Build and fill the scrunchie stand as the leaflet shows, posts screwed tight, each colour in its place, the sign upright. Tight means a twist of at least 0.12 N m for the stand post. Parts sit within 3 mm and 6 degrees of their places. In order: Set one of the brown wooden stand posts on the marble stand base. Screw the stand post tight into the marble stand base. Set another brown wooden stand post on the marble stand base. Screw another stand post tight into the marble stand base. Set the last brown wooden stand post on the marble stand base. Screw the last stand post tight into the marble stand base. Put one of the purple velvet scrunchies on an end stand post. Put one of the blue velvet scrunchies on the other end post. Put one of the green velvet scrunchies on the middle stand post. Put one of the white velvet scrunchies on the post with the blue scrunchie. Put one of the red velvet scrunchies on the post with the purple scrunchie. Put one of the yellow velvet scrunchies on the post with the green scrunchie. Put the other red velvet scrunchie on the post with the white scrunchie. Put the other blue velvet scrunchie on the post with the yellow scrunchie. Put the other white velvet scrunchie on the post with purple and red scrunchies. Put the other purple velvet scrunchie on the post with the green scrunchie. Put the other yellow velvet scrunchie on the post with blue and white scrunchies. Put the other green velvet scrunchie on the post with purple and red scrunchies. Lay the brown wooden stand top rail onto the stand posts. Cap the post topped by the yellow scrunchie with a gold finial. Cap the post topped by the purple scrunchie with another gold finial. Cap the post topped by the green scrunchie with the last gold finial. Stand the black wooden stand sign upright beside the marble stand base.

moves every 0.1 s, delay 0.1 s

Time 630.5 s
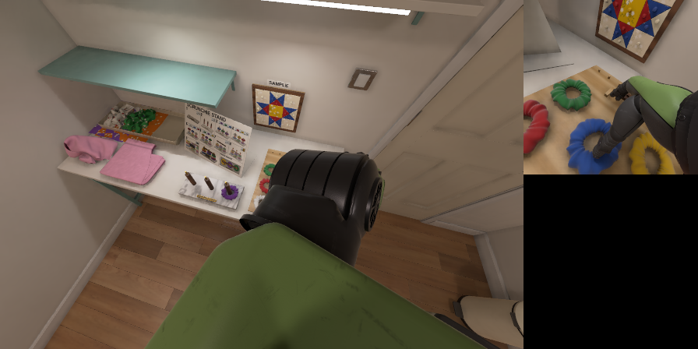C560 R539710373473596499498500600096t515486622i524605624m506606625r490540566e568608306 E442560

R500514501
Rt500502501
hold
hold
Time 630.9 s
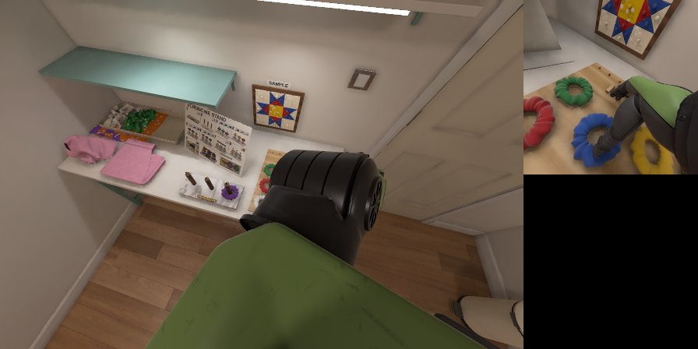C560 R539710371473596498499502600096t517486623i524605624m506606625r490540566e570607305 E442560

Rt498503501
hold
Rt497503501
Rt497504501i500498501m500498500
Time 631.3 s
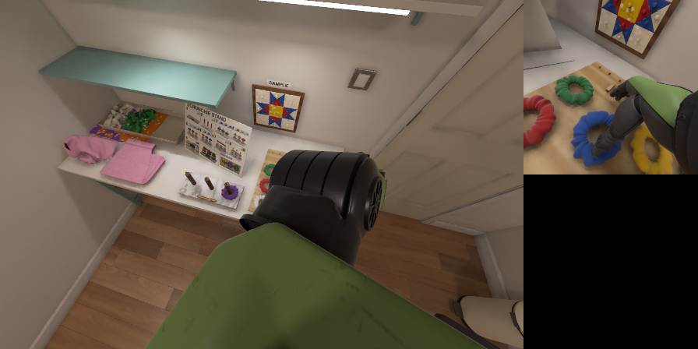C560 R539710370473596497499502600096t517487623i524605624m506606625r490540566e570607305 E442560

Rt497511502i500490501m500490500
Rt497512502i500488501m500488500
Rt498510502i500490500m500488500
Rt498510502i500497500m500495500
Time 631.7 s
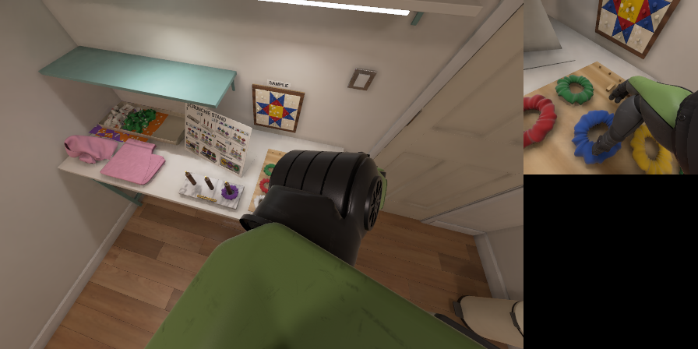C560 R539709370473596497499503600089t518490623i523593626m506595625r490540566e571607305 E442560

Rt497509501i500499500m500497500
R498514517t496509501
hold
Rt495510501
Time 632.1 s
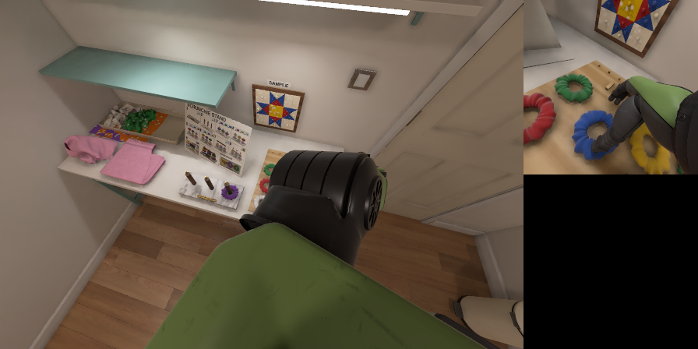C560 R539710369473596497499503600086t519491623i523592626m506592625r490540566e571607305 E442560

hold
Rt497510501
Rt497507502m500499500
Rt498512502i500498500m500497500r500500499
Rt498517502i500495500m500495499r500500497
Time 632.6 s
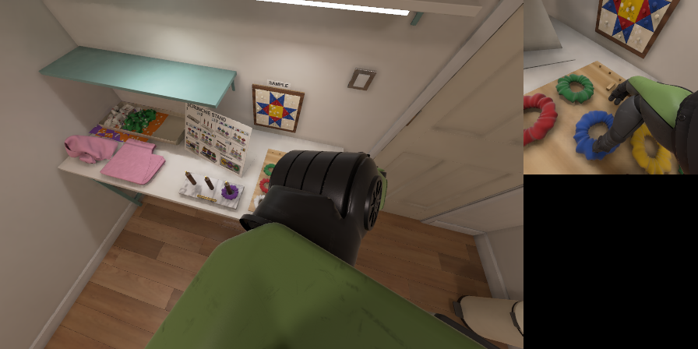C560 R539709370473596497499503600086t518491623i523592626m506592625r490540566e570607305 E442560

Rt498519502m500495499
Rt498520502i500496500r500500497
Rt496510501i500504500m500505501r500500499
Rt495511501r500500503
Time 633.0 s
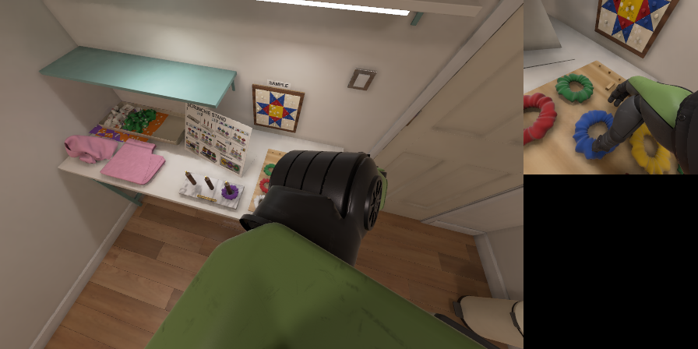C560 R540709370473596497499503600079t519493624i523587626m506587625r490540562e571607305 E442560

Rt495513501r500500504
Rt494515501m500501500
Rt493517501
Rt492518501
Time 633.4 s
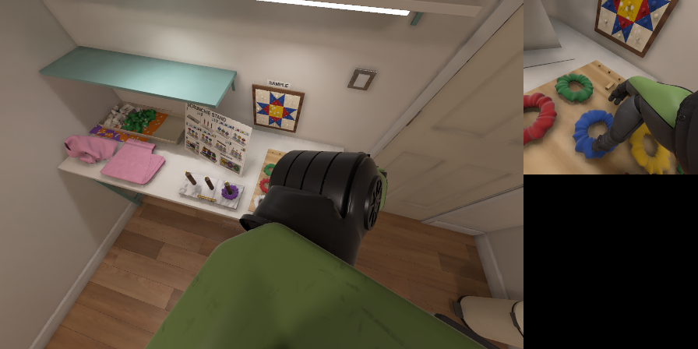C560 R540710369474596497499503600084t519493623i523592626m506592626r490540566e571607305 E442560

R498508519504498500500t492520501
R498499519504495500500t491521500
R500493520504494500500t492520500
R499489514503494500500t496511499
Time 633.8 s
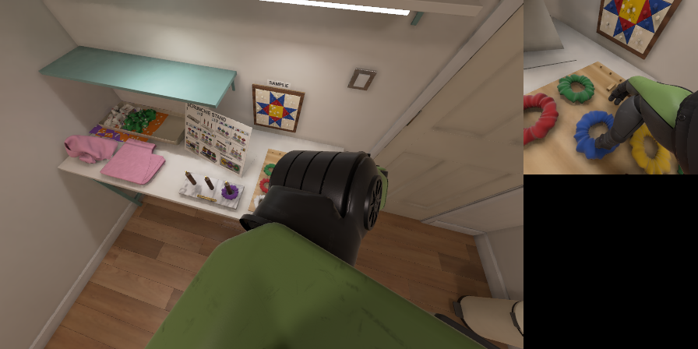C560 R540708370474596497495502600068t512509624i523592626m506592626r490540566e572605305 E442560

R498487507502495500500t503494501
R499488502501495500500t505489501
R500493501t505488501
hold
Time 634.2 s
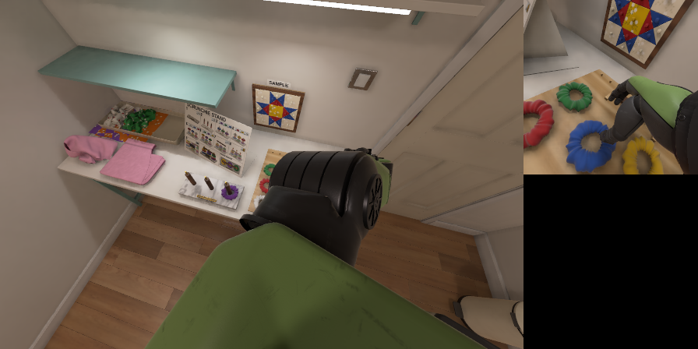C560 R539703373474596497488500599071t514506625i523592626m506592626r490540566e574601308 E442560

hold
hold
R499500499
hold
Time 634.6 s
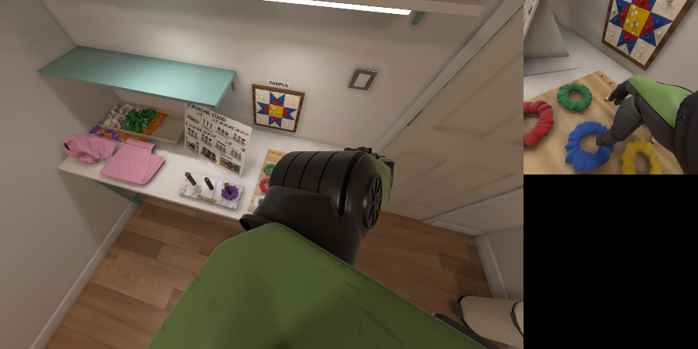C560 R539703373474596497488500599075t515502625i523592626m506592626r490540566e574601307 E442560

R500500499500499500500t500493500i500507500m500508500
R500500497500498500500t500486498i500514499m500514500
R500499495500496500500
R499497492500494500500
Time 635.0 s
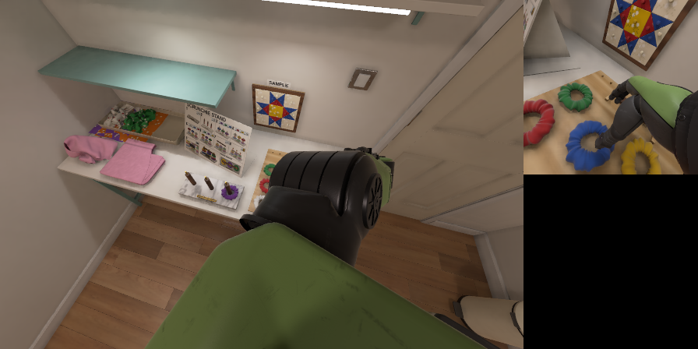C560 R539703372474596496485500599095t515492624i524602625m506602626r490540566e574601307 E442560

R499496488500492500500
R498495485500489500500
R497494484500488500500
R498495485500490500500
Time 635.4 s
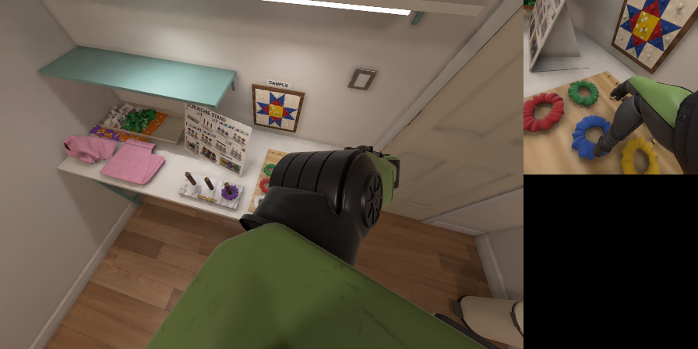C560 R538701367475597493472500596096t515488623i524606624m506606626r490540566e577598307 E442560

R499496487500492501500
R499497490500494501500
R499498493500495500500
hold
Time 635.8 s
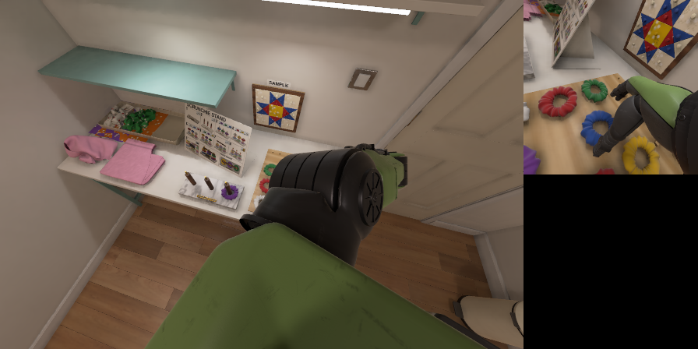C560 R538700362475596490462500592096t515488623i524606624m506606626r490540566e579596307 E442560

R500499499
hold
hold
hold
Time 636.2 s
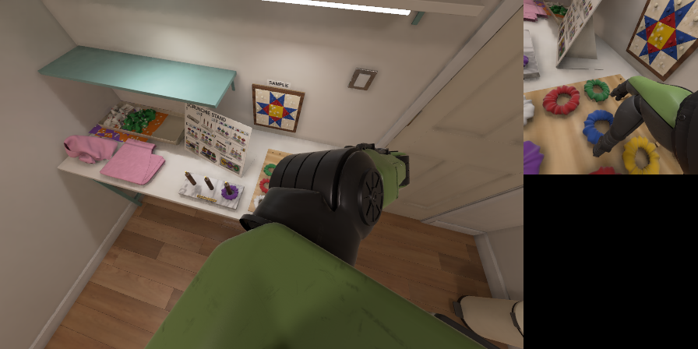C560 R538700361475596490460500592096t515488623i524606624m506606626r490540566e579595307 E442560

hold
R500500499
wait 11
R500503499500501500500
R499506499500503500500
R499509500500505500500
R499512500500506500500
